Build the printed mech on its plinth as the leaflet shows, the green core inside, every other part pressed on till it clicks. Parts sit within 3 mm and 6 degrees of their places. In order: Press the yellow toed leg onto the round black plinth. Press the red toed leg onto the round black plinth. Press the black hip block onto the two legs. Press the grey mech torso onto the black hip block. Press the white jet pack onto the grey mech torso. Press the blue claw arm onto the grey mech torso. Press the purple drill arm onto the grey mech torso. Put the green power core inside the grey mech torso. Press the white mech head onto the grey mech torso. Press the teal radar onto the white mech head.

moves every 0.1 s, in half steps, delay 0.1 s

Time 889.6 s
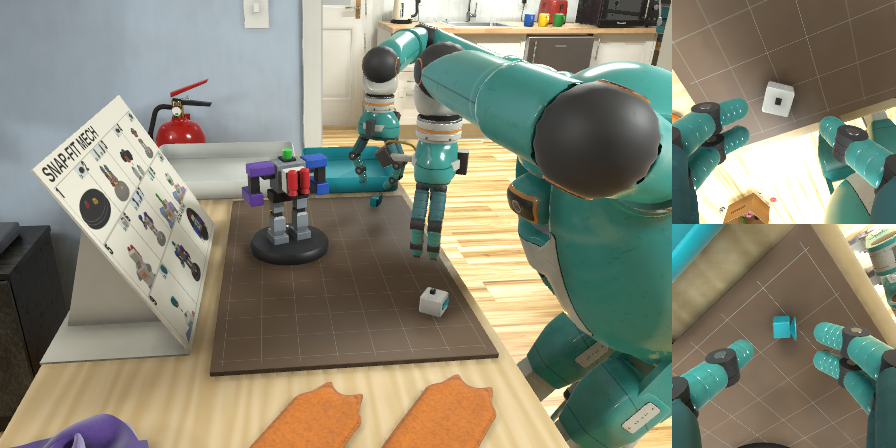C524 R523600536500600500587500450044t500469646i512530646m488530646e554539605 L536588435500600500531500595051t500535645i512466646m488466647e554531363

L510534490500518500500
L505532495500516500500e503508495
L504530497500514500500e502504498
L502526500500510500500
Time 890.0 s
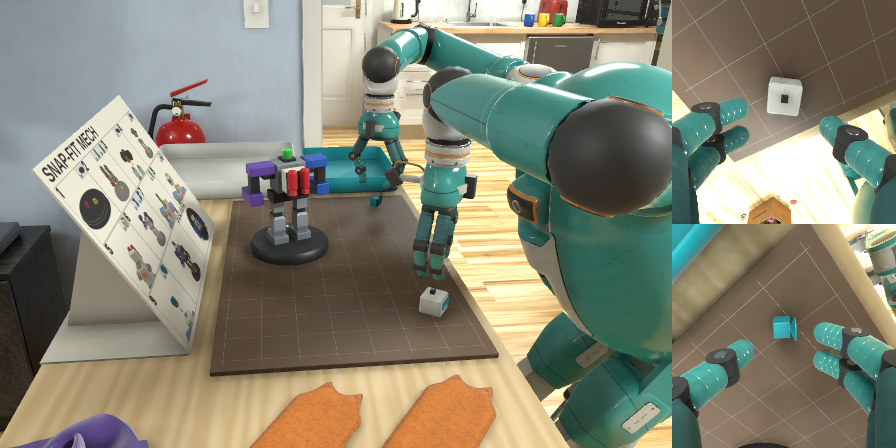C524 R523600536500600500587500450044t500469646i512530646m488530646e554539605 L538595433500600500543500590051t500535645i512466646m488466647e556534361

L500520502
L500512502
L500504500
hold
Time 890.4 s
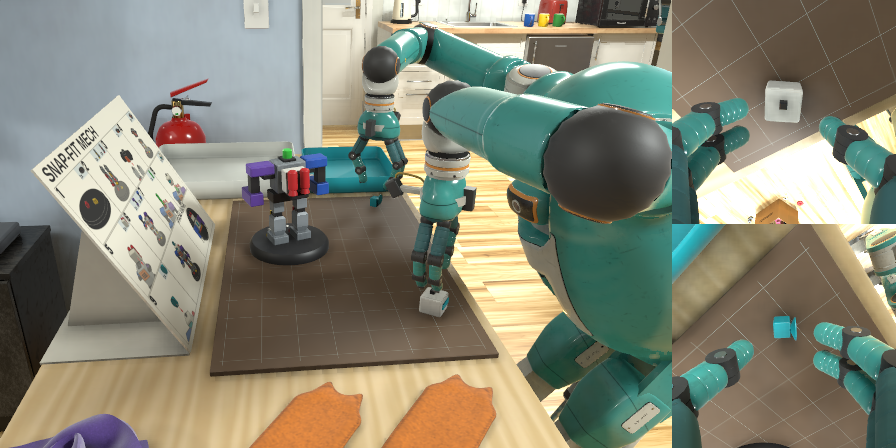C524 R523600536500600500587500450044t500469646i512530646m488530646e554539605 L538599433500600500546500589051t500535645i512466646m488466647e555535361

hold
L498504500t500498500i500501500m500502500
L498510498t500492499i500506499m500506499
L500514500t500497500i500502500m500503500
L500518500t500491498i500507499m500507498
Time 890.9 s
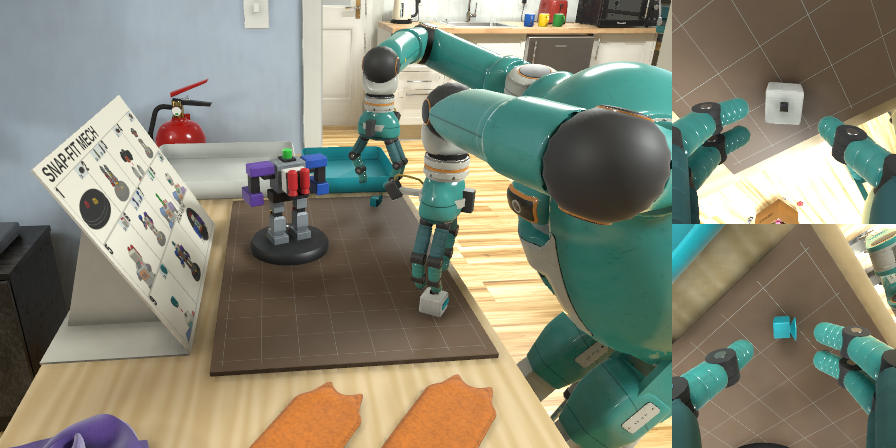C524 R523600536500600500587500450044t500469646i512530646m488530646e554539605 L538600433500600500546500589048t500533645i512468646m488468647e555535361

L500522500t500502501i500499501m500499501
L500524500t500503501
L500524498m500496501
L502522498m500498500
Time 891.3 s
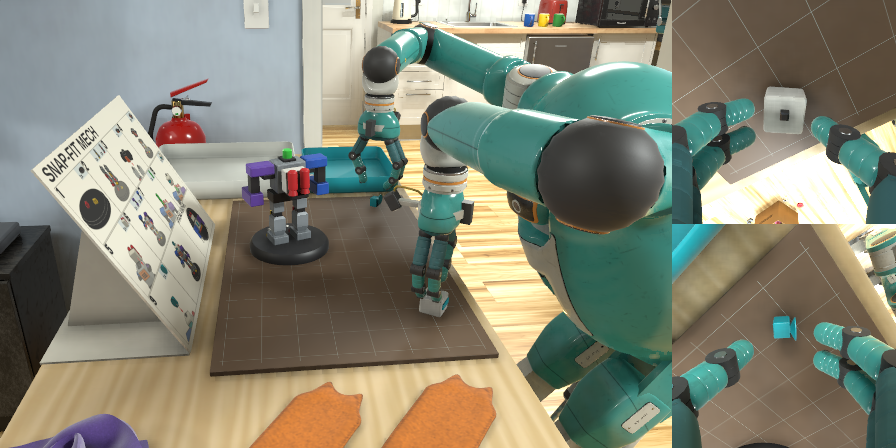C524 R523600536500600500587500450044t500469646i512530646m488530646e554539605 L538604433500600500546500589043t500530645i512470647m488470647e554538361

L500522498500502502500
L500520500
L500516500
L500510500
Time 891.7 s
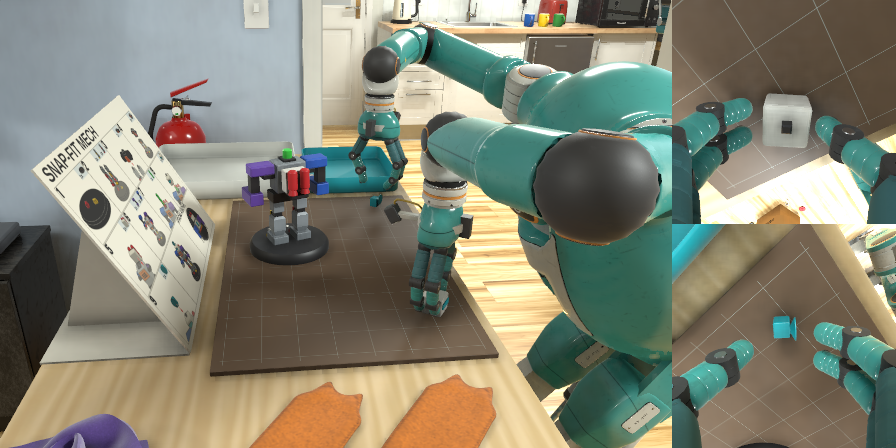C524 R523600536500600500587500450044t500469646i512530646m488530646e554539605 L538609433499600500546500589046t500532646i512469647m488468647e554540360

hold
L500502500
hold
hold
Lt500496500i500505500m500505500
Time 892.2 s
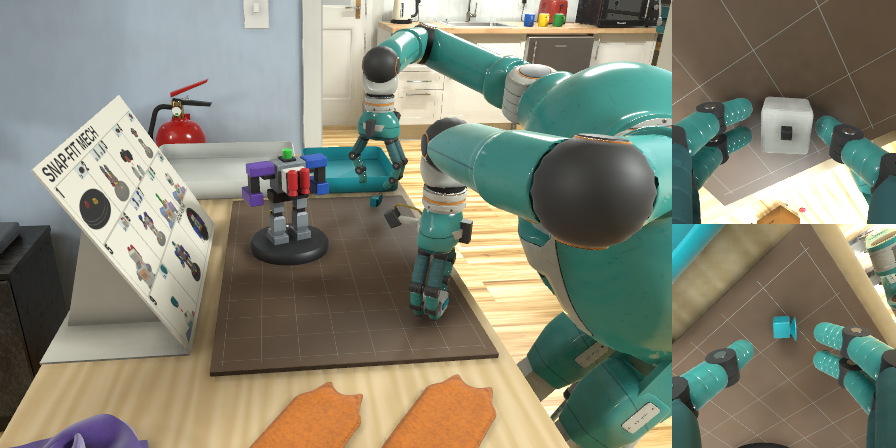C524 R523600536500600500587500450044t500469646i512530646m488530646e554539605 L538610433499600500546500589046t500532646i512469647m488468647e554541360

Lt500495500
Lt500495500i500505500m500505500
Lt500495500i500505500m500505500
Lt500495500i500505500m500505500
Lt500495500i500505500m500505500
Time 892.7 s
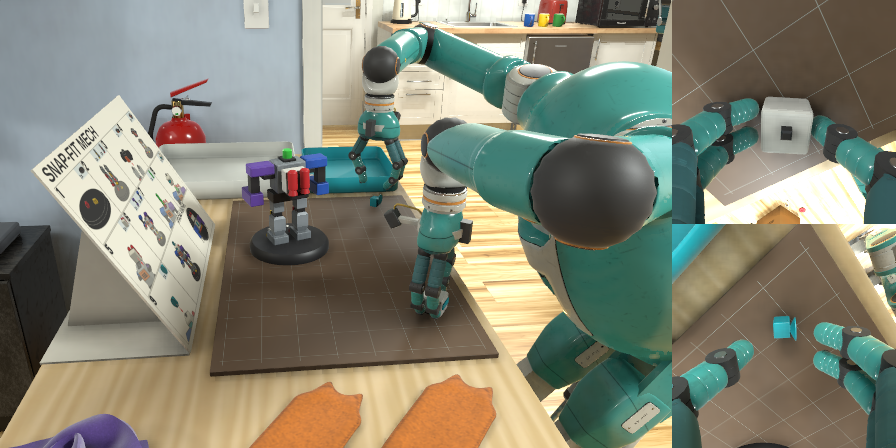C524 R523600536500600500587500450044t500469646i512530646m488530646e554539605 L538610433499600500546500589036t500527646i512474647m488474647e554541360

Lt500499500i500502500m500506500
Lt500493498i500505499m500505499
Lt500481493i500514495m500514495
Lt500470486i500523491m500522491
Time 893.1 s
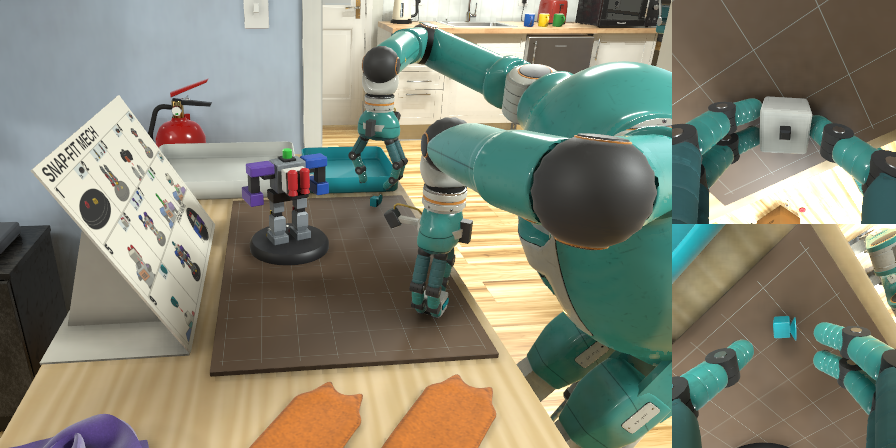C524 R523600536500600500587500450044t500469646i512530646m488530646e554539605 L538610433499600500546500589031t500525646i512477647m488477647e554541360

Lt500469485i500524490m500524490
Lt500469485i500525490m500525490
hold
hold
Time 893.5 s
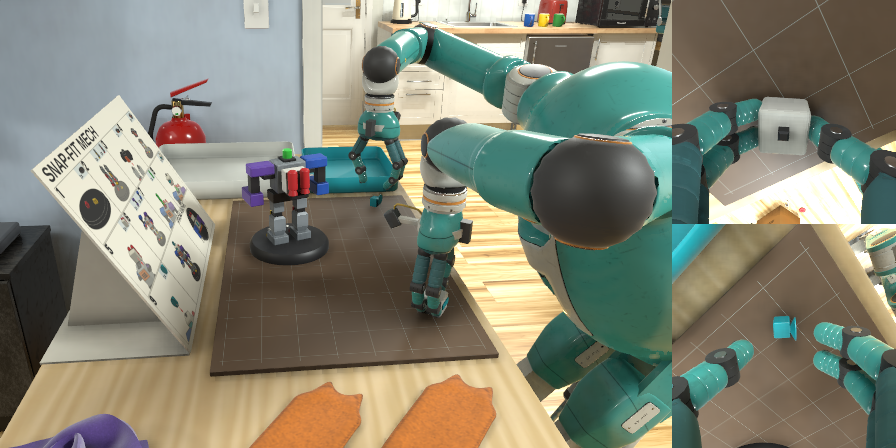C524 R523600536500600500587500450044t500469646i512530646m488530646e554539605 L538610433499600500546500589027t500523645i512478646m488478647e554541360

L500492500
L498486500
L498480500500494500500
L498476502500486500500
L498474502500480500500
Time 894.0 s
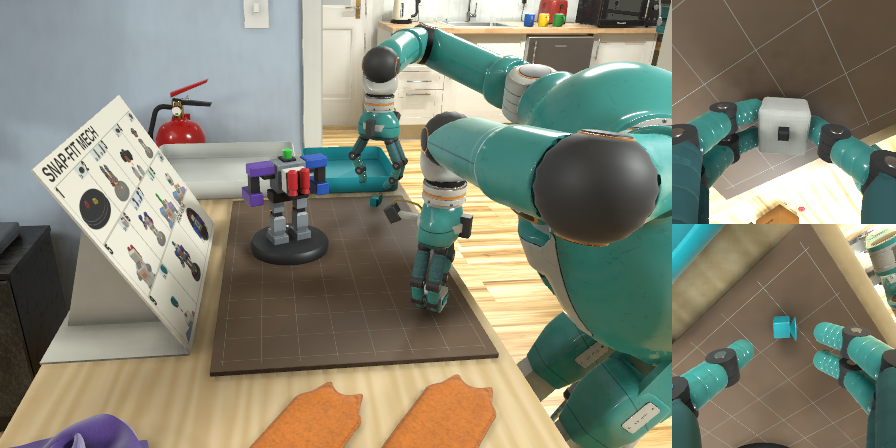C524 R523600536500600500587500450044t500469646i512530646m488530646e554539605 L538608433499600500545500589027t500523645i512478646m488478647e554540360

L500472500500476498500
L498468500500474498500
L496468503500472500500
L491468508500470500500e499478506
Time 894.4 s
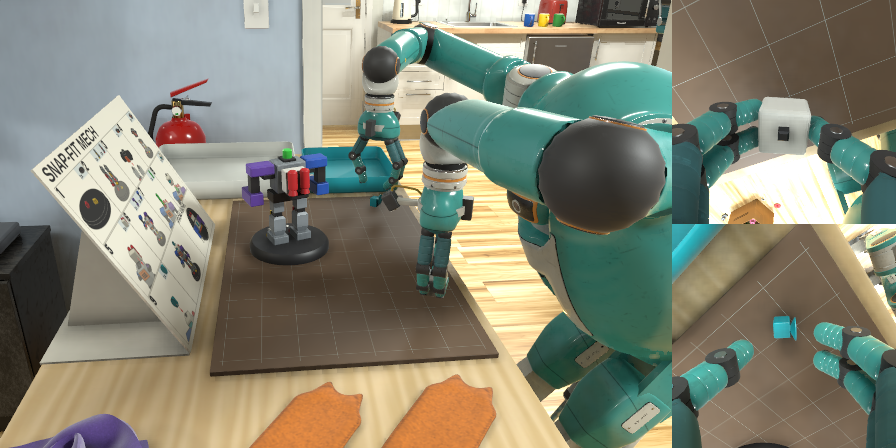C524 R523600536500600500587500450044t500469646i512530646m488530646e554539605 L538602433500600500529500596027t500523645i512478646m488478647e555537361

L486468513500470500500
L481468518500470500500
L477470522500468500500
L476468525500468500500
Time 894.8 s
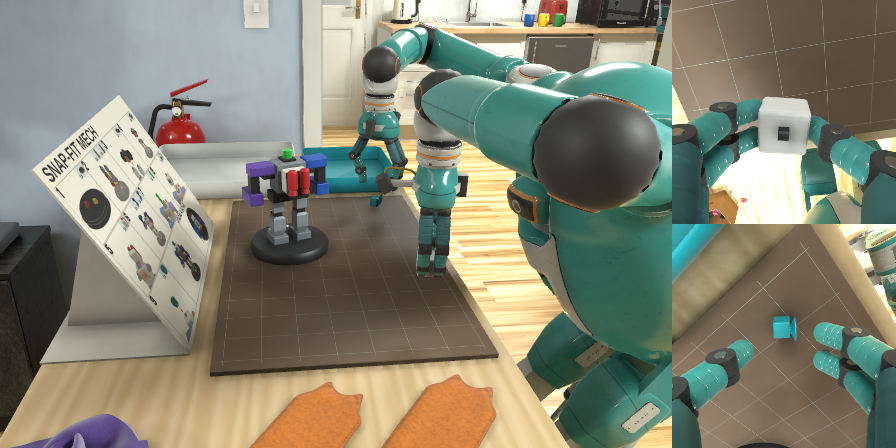C524 R523600536500600500587500450044t500469646i512530646m488530646e554539605 L535595435500600500507500600027t500522645i512478646m488478647e553533363

L474466525500466500500
L472466523500466500500
L470464526500466500500
L468464528502464500500
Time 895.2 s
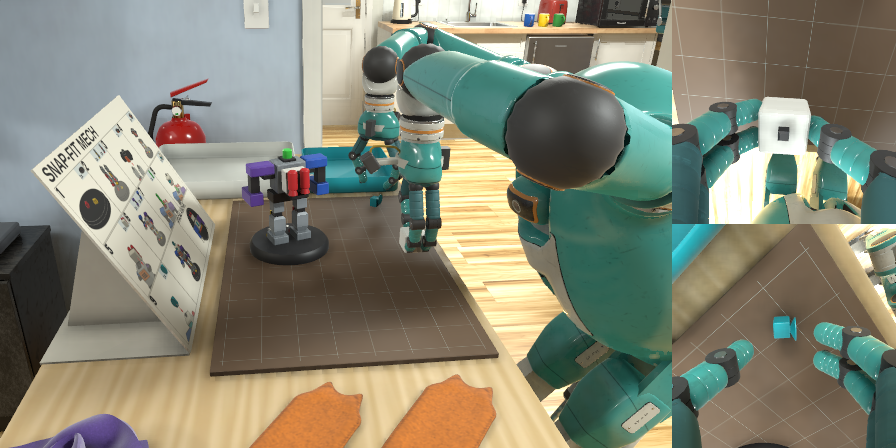C524 R523600536500600500587500450044t500469646i512530646m488530646e554539605 L529587441500600500481500598027t500522645i512478646m488478647e548530368

L468464528500464500500
L468464528500464500500e482476536
L469464530500464500500
L469462530500462500500
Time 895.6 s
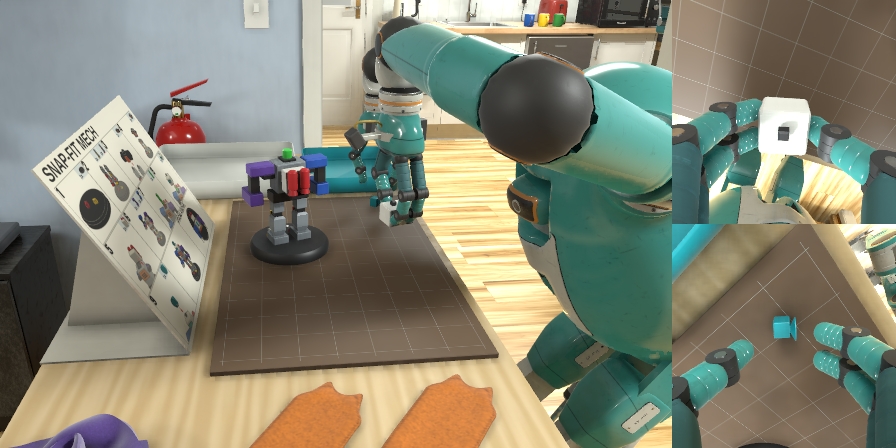C524 R523600536500600500587500450044t500469646i512530646m488530646e554539605 L522579447500600500456500590027t500522645i512478646m488478647e544526375

L468462528500462500500
L468462528500464500500
L468462528500464500500
L468462528500462500500
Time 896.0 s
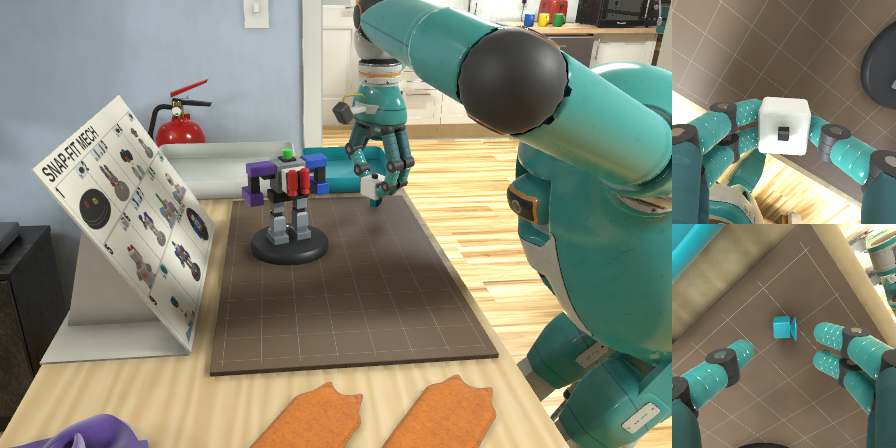C524 R523600536500600500587500450044t500469646i512530646m488530646e554539605 L516571453501600500432500574027t500522645i512478646m488478647e540522383

L466462528500462500500
L466466528500464500500
L466470528500464500500
L465480531500464500500
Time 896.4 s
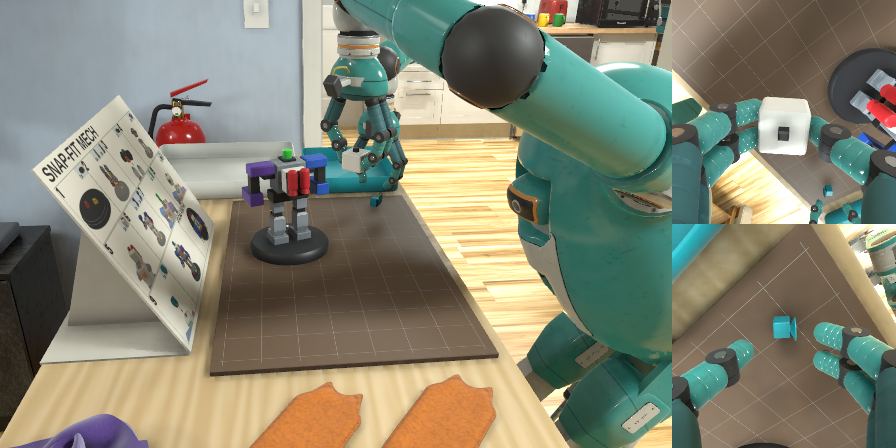C524 R523600536500600500587500450044t500469646i512530646m488530646e554539605 L507562460501600501413501549027t500522645i512478646m488478647e537517394

L461488535500464500500e490482548
L460494537500464500500e489486551
L462496537500464500500
L463498535500464500500
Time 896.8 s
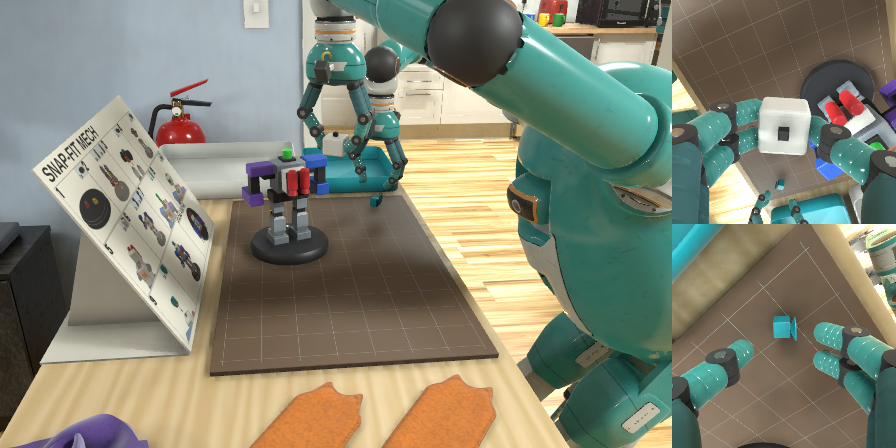C524 R523600536500600500587500450044t500469646i512530646m488530646e554539605 L500560467502600501404501527027t500522645i512478646m488478647e535515402

L463496535500466502500
L465496532500466502500
L467498530500468500500
L466500528500468500500
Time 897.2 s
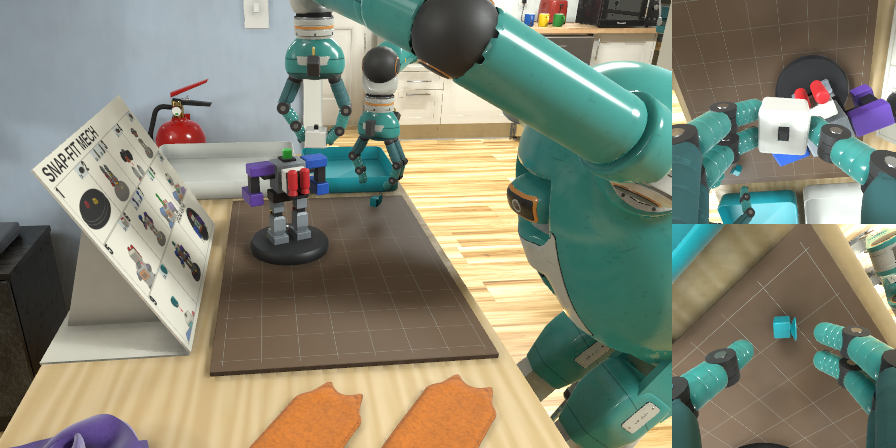C524 R523600536500600500587500450044t500469646i512530646m488530646e554539605 L492559474502600501400502501027t500522645i512478646m488478647e533515413

L470500528498470500500
L472500527498470500500
L474500525500470500500
L477502522500472500500
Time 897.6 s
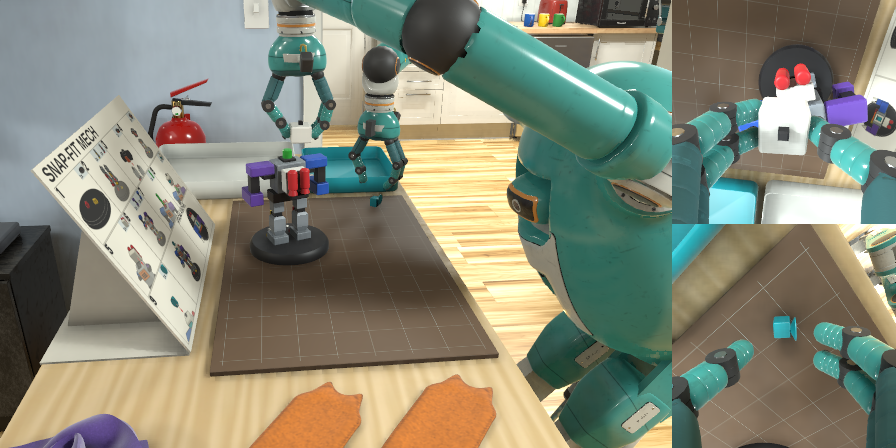C524 R523600536500600500587500450044t500469646i512530646m488530646e554539605 L486559480502600501403502477027t500522645i512478646m488478647e531516424

L483506517500474500500
L486508513500476500500
L487510508500480500500
L493512505500488500500
